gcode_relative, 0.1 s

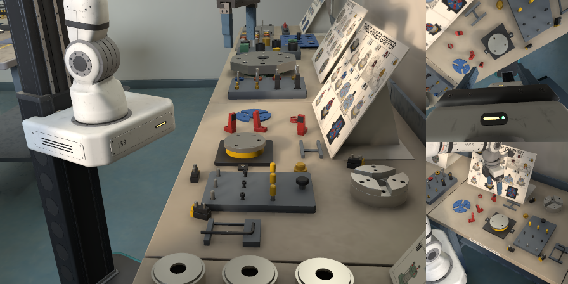R 446 110 290, 0 0 -100, -1 -100 0, 88. Base. Camera 980 -771 468, -53 75 -39, 83 56 -5

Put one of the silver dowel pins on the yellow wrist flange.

G91 G1 X4.7 Y-21.0 Z-7.3 A0.1 B0.0 C-0.3 S47.8
M100 (base) -0.5 0.0 0.0
